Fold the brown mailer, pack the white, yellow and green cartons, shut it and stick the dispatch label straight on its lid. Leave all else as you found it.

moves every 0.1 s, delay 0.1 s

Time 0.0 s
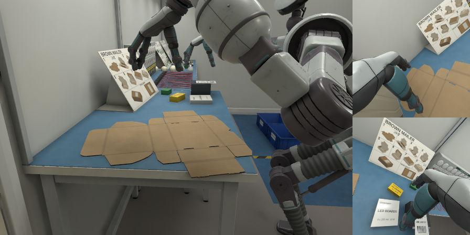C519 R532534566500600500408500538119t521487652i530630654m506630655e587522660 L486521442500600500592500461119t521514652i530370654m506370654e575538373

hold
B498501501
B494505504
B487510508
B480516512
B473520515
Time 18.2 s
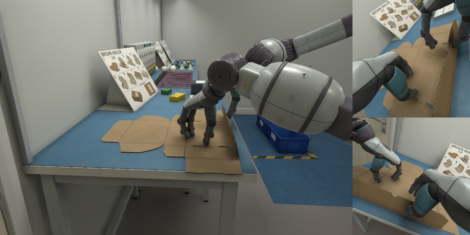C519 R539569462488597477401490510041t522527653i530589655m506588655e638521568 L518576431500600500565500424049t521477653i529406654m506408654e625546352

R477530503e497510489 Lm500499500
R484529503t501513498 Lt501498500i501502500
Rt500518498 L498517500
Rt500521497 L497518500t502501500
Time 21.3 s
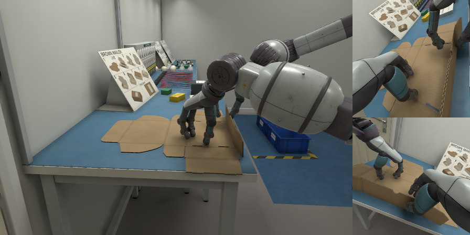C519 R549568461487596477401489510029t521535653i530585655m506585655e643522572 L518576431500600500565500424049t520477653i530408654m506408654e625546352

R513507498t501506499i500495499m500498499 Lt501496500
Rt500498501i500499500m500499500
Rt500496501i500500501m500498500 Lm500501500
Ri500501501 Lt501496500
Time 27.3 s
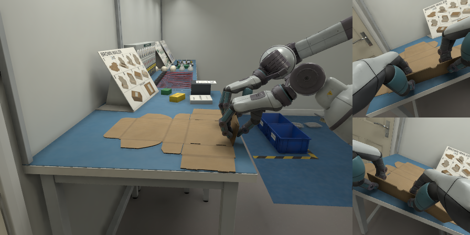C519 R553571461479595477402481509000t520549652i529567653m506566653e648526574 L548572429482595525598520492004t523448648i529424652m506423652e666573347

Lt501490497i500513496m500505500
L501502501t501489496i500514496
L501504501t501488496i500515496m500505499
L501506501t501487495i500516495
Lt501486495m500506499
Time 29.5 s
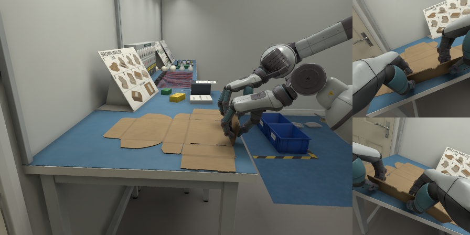C519 R553567462479595477402481509016t521540653i529576654m506577654e647524575 L548572428482595526597521492002t523448649i530426653m506426653e667573347

R504475515t500498500i501502501m500502500e504483515
R507478520t500495500i500505500m500505500e510484518
R510481524t501498500i500502500m500501500e515484521
R517487528t501496500i500504500m500504500e522485525
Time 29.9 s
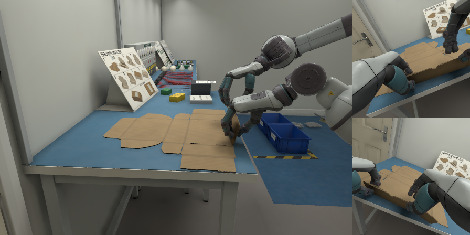C519 R556557469479595477402481509024t521536653i530580654m506581654e651517582 L548572428482595526597521492002t523448649i530426653m506427653e667573347

R523493533t500498500i500502500m500501500e530486529
R528502535t500495500i500505500m500504500e536487531
R529509535t500493500i500507500m500507500e539488529
R526519533t500490500i500509500m500510500e539491525
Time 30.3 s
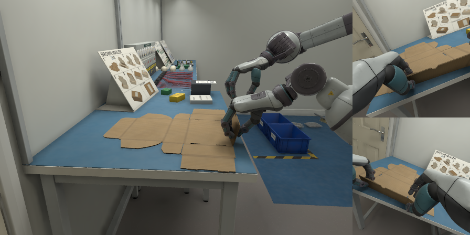C519 R567557483479595477402480509035t521531653i530586655m506585654e664512593 L548572428482595526597521492002t523448649i530426653m506427653e667573347

R521528528t500489500i500510500m500511500e534496519
R509537517e520505507
R496540505i500504500e506514497
R482532501e494513491
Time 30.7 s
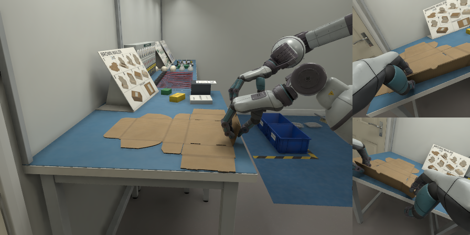C519 R571569490479595477402480509055t521520653i530595655m505595654e674513597 L548572428481595526597521492002t523449650i530426653m506427653e667573347

R474524502
R466509502 Lt502485494
R465500497500500500500t500499500i500501500m500501500
R466495487i500502500
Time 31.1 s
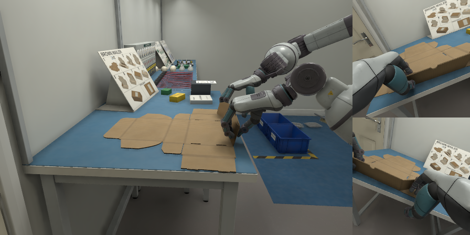C519 R560575490479595477402481509056t521520653i530595655m506596654e668516593 L548572428482595525597521492002t523448650i530426653m506427653e667573347

R470495478t500501500i500501500m500499500e471506480
R478497470e471508478
R484498467t500502500i500499500e473510477
R492500469t500505500i500495500m500496500e479512479
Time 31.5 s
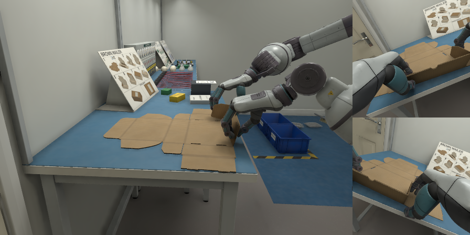C519 R550574480480595477402481509055t521520653i530596655m506595654e656520584 L548572428482595525597521492002t523448650i530426653m506427653e667573347

R497499474i500494500m500495500e485509483
R501501480t500504500i500495500m500495500
R502501483t500505500i500502500m500495500
R503502487t500507500m500495500
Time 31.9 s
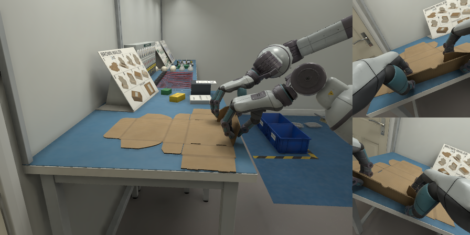C519 R550573471479595478402481509044t521526653i530591655m506589654e652523579 L548572428482595526597521492002t523449650i530426653m506427653e667573347

R503501488t500510500m500494500
R504502491t500510500m500493500
R504503493t500508500m500495500
R502502496t500502500m500495500
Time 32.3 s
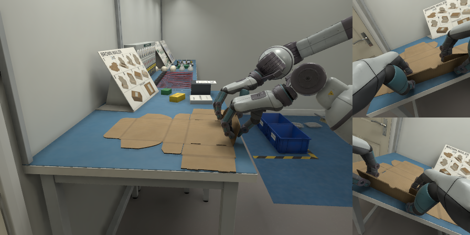C519 R552574467479595477402481509030t522537653i530594655m506582654e651525577 L548572428482595526597521492002t523449650i530426653m506427653e667573347

Rt500502500m500495500
Ri500497500m500499500
Rt501508498i500493499m500499499
Rt502517495i500488498m500496498
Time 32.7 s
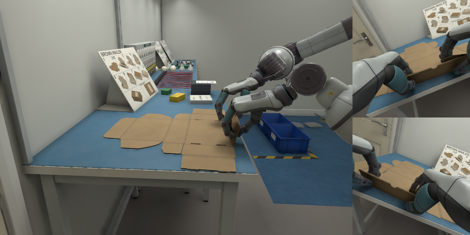C519 R552574466479595477402481509024t522540653i530591654m506579654e650525576 L548572428482595526597521492002t523449650i530426653m506427653e667573347

Rt502523491i500485496m501493496
Rt501513495i500493498m500496498
Rt501508498i500495500m500494499
Rt501508498i500496500m500493499
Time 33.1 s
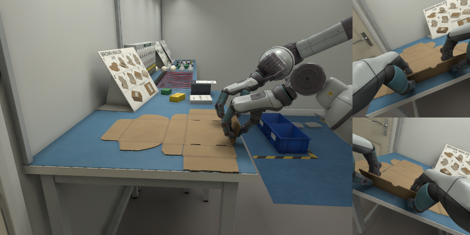C519 R552574466479595477402481509007t522551650i530580652m506576653e650525576 L548572429482595526597521492002t524449650i530426653m506427653e667573347

Rt501510497i500495499m500492498
Rt501513495i500494498m501491497
Rt502516494i500492498
hold
Rt502517494i500492498m500490496
R500500499i500491498m500489496
R501498499t501518493i500491497
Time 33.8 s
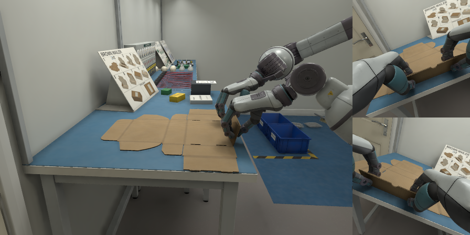C519 R552574466479595477402481509005t522551651i530578653m506575654e650525576 L548572429482595526597521492002t524449650i530426653m506427653e667573347

Ri500490497m501488496
hold
hold
L501504501
R501499500 L502503500
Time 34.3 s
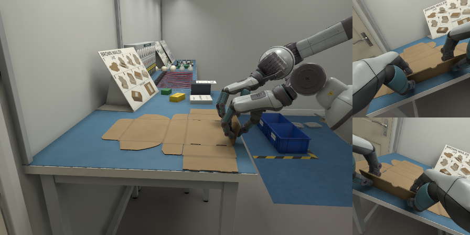C519 R552574466479595478402481509004t522550651i530577653m506574654e651525576 L548572428482595526597521492002t524449650i530426653m506427653e667573347

R509499499 L510502500
R518500499500499500500e506499506 L519502500500500499500
R524500498e508499508 L525503499
R524499498 L527502499
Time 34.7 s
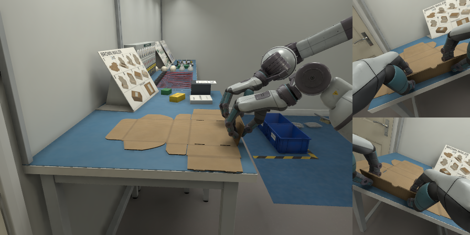C519 R558573466479595478402480508004t522550651i530577653m506573654e653525579 L554572428482595526598521492002t523449650i530426653m506427653e671574345

R524500497 L526503499500499499500e518502491
R523500498t502519493i500490497m500488495 L525503499t502482493i499517495m501506498e518502492
R523500498500499499500 L525503499
R522500498 L524503499
